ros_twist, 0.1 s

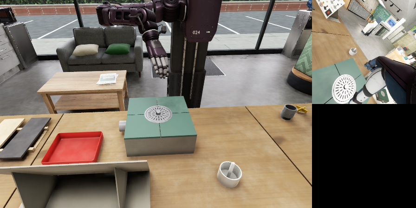R 399 -249 292, 0 0 -100, 93 37 0, 81, tips 13 -10 103, 18 89 104, 3 90 105, -11 90 102, -24 88 86. Base. Camera 1027 -313 567, -82 6 -57, 8 100 -1

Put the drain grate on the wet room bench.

twist: {linear: {x: 0.000, y: 0.000, z: -0.025}, angular: {x: 0.00, y: 0.00, z: 0.00}}
gripper: {position: 0.081}
thumb: {thumb_x: 0.000, thumb_y: 0.000, thumb_z: 0.000}
index: {index_x: 0.000, index_y: 0.000, index_z: 0.000}
middle: {middle_x: 0.000, middle_y: 0.000, middle_z: 0.000}
ring: {ring_x: 0.000, ring_y: 0.000, ring_z: 0.000}
little: {little_x: 0.000, little_y: 0.000, little_z: 0.000}
cmd_vel: {linear: {x: 0.000, y: 0.000}, angular: {z: 0.00}}
